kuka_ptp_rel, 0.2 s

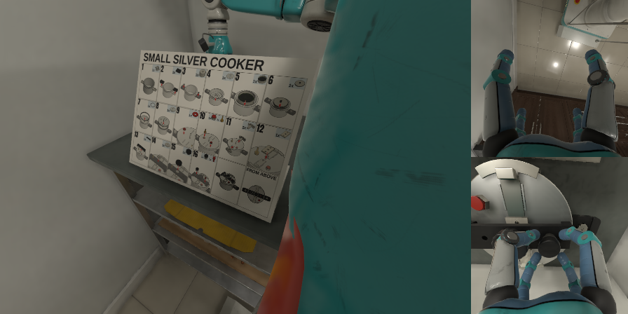R joints 39 71 -26 73 75 -97 42, 464 -567 169, 0 0 -100, 78 -62 0, 44, tips 0 -29 123, 29 0 123, 0 28 123, -29 0 123. L joints 60 80 -71 138 -100 78 -48, 302 298 146, 0 0 -100, -50 -87 0, 126, tips 0 73 123, 73 0 123, 0 -73 123, -73 0 123. Torso joints 511. Base. Head -60 38. Camera 119 -75 297, 39 -68 -62, -87 -50 0

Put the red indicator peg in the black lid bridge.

R: PTP_REL {A1 0.29, A2 0.40, A3 0.26, A4 0.40, A5 0.31, A6 -0.67, A7 0.22}
